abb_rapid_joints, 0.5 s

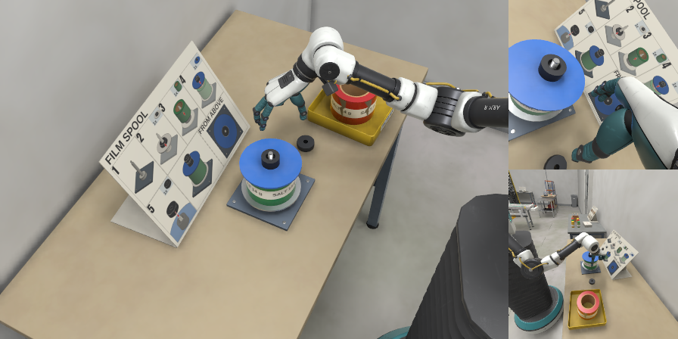R joints 24 37 94 49 -82 -16, 527 -399 161, -1 0 -100, 94 35 0, 90, tips 16 -5 124, 24 99 126, 6 99 125, -10 40 66, -21 39 60. Torso joints 447. Base. Camera 424 576 1251, 11 -60 -80, -99 -14 -3
MoveAbsJ [24.1,37.0,94.1,48.8,-82.1,-15.9], vmax, fine, tool0;
g_MoveTo 89.7;
Set_thumb [15.6,-5.3,124.2];
Set_index [23.8,99.4,125.6];
Set_middle [6.1,99.3,125.2];
Set_ring [-9.6,40.0,65.9];
Set_little [-21.2,39.2,59.5];
Set_torso [447.2];
Set_base [0.0,0.0,0.0];

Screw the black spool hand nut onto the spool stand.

MoveAbsJ [18.4,44.7,82.2,69.5,-76.5,-46.4], vmax, fine, tool0;
g_MoveTo 90.1;
Set_thumb [15.5,-5.3,124.2];
Set_index [23.6,100.1,125.7];
Set_middle [6.0,99.9,125.4];
Set_ring [-9.6,40.0,66.1];
Set_little [-20.9,39.1,59.8];
